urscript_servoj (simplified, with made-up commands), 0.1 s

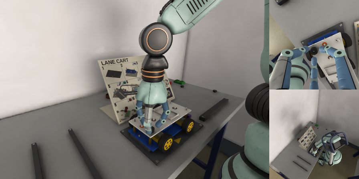R joints -46 -4 129 -11 48 109, 215 228 104, 0 0 -100, 56 -83 0, 34, tips 0 -25 147, 21 12 146, -22 13 147. Torso joints 165. Base. Camera -20 488 360, 71 -60 -37, -64 -77 0
servoj([-0.8096, -0.0774, 2.2538, -0.1875, 0.8412, 1.9029])
rq_move(194)
set_thumb([0.000, -0.025, 0.147])
set_index([0.021, 0.012, 0.146])
set_middle([-0.022, 0.013, 0.147])
set_torso([0.165])
set_base([0.000, 0.000, 0.0000])

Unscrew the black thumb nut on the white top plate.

servoj([-0.8120, -0.0750, 2.2627, -0.1898, 0.8307, 1.9084])
rq_move(193)
